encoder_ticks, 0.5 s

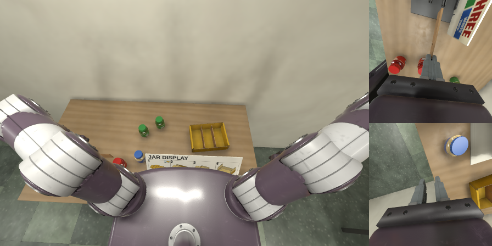R joints 57 28 34 118 -11 0 -37, 207 -412 161, 0 0 -100, 16 99 0, 24. L joints 57 15 63 78 1 23 -147, 252 480 168, 1 1 -100, 100 1 1, 2. Torso joints 850. Base. Camera 8 2 909, 51 1 -86, 3 -100 0
2694,2369,2439,3385,1922,2046,1632,24,2695,2221,2760,2940,2056,2307,378,2,850,0,0,2048

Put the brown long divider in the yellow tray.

2694,2371,2436,3386,1922,2045,1632,24,2471,2165,2788,3019,2047,2265,628,3,850,0,0,2048
